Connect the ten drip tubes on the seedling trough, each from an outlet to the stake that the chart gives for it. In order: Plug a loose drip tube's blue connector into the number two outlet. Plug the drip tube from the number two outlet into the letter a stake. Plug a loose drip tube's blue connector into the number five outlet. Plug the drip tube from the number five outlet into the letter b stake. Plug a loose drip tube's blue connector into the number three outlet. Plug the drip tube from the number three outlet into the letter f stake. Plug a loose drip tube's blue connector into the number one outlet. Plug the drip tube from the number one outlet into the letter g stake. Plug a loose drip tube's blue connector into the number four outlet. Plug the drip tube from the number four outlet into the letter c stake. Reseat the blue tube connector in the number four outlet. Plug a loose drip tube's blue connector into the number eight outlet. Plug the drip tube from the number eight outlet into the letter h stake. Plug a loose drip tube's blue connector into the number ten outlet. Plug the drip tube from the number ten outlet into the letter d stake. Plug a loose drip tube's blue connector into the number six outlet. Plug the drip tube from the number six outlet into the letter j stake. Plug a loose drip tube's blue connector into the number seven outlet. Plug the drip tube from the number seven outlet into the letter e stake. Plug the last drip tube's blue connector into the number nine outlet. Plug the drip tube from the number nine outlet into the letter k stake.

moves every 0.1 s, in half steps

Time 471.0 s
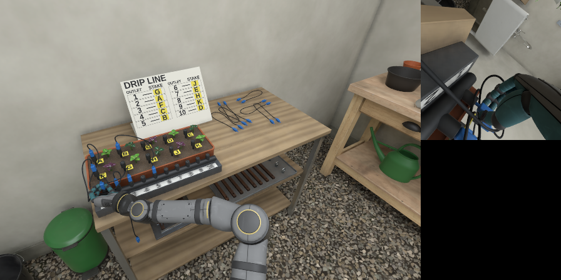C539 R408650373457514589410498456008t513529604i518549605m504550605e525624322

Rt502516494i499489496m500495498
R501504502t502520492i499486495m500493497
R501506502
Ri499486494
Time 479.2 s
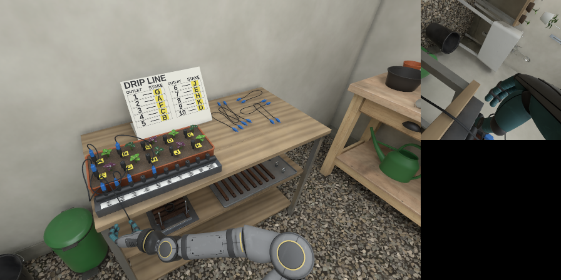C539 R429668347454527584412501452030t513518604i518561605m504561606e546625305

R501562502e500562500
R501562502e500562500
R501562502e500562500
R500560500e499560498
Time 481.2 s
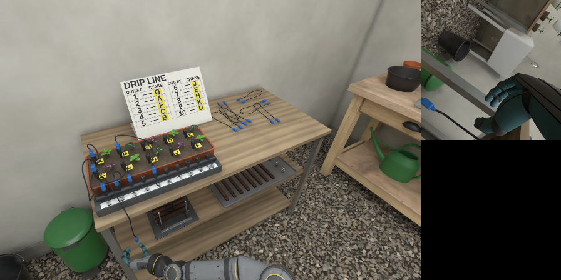C539 R429709347454527584412501452030t513518604i518561605m504561606e546666304

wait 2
R508502500496500499500
R515504500491500498500
R521504500489500497500
R523504500488500495500
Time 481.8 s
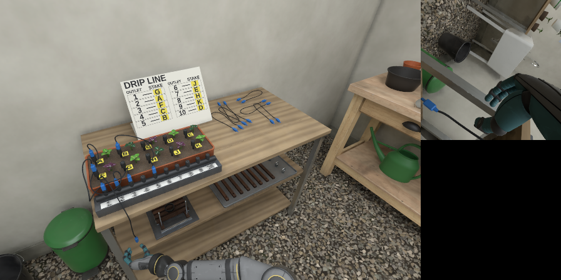C539 R431709347454530583412500452030t513518604i518561605m504561606e547666303

R523504502488500493500
R521504500488500493500
R517502501
hold
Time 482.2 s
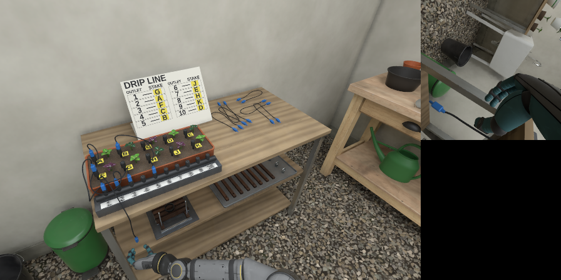C539 R434710347455536582412499452030t513518604i518561605m504561606e548664300

hold
hold
hold
R498508509501496502500i500501500m500501500
R496518516501492502500t500499500m500502500
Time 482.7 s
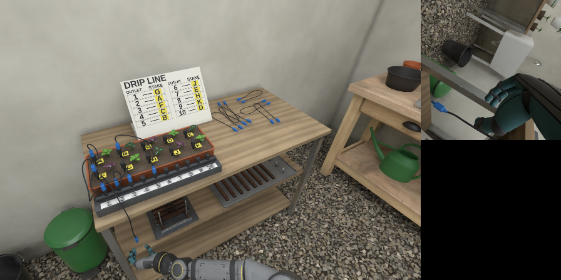C539 R435710347455537581412499452030t513518604i518561605m504561606e549664300

R493534527501488504500i500501500
R489546534502482506500t500498500i500502500
R486558544502478506500
R483566549502476508500t500498500i500502500m500502500
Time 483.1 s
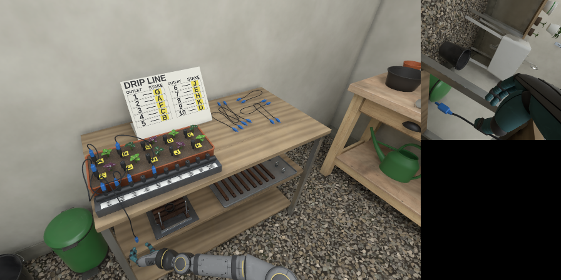C539 R433716352448535578417498445034t512516604i518563605m504563606e551675307

R480570554502476506500t500498500
R478570554502478506500
R473564552501482504500
R472556548e468572534
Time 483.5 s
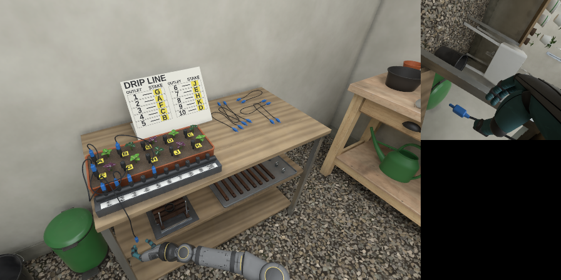C539 R430726360438533571424496435037t512515604i518564605m504564606e550693315

R472546539e465540529
R477534530
R485520519
hold
